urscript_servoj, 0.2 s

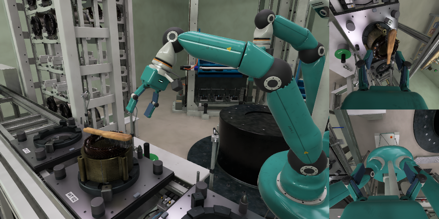R joints -58 25 63 -11 109 56, 300 54 1270, 0 0 -100, 0 -100 0, 96. L joints 18 15 56 -36 79 -34, 475 556 1225, 24 42 -88, 13 88 45, 59. Torso joints 536. Camera 32 948 1430, 62 -71 -33, -75 -66 0
servoj([-1.0203, 0.4342, 1.0952, -0.1913, 1.9071, 0.9837]) # right
rq_move(0) # right
servoj([0.3152, 0.2557, 0.9811, -0.6370, 1.3743, -0.5967]) # left
rq_move(98) # left
set_torso([0.536])

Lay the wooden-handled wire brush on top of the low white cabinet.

servoj([-1.0205, 0.4342, 1.0951, -0.1911, 1.9081, 0.9840]) # right
servoj([0.3467, 0.2942, 0.9766, -0.6733, 1.2568, -0.6147]) # left
